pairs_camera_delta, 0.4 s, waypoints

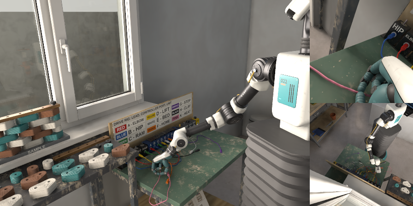R 24 389 1353, -3 100 7, -97 -4 25, 0, tips 18 36 107, 20 48 108, 6 45 62, -10 43 55, -22 42 50. Base. Camera 783, -4 -95 -30

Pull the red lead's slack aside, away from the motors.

position x=+0 y=+6 z=-19 rotation rx=-0.5 ry=-1.8 rz=-0.4 thumb thumb_x=+1 thumb_y=+12 thumb_z=-7 index index_x=+2 index_y=-11 index_z=-9 middle middle_x=+0 middle_y=+0 middle_z=+0 ring ring_x=+0 ring_y=+0 ring_z=+0 little little_x=+0 little_y=+0 little_z=+0 | base forward=+0 left=+0 turn_left=+0.0
